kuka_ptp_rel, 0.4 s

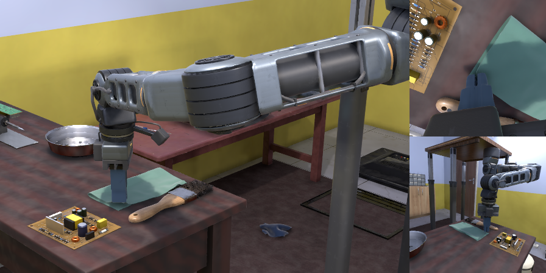R joints 11 85 103 98 96 78 117, 609 -454 778, 0 1 -100, -72 -69 0, 2. Torso joints 238. Camera 1403 525 1355, -69 -64 -34, -69 72 2

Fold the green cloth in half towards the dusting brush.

PTP_REL {A1 0.14, A2 -0.12, A3 0.40, A4 -0.14, A5 0.25, A6 -0.23, A7 1.80}
GRIP(4.6)
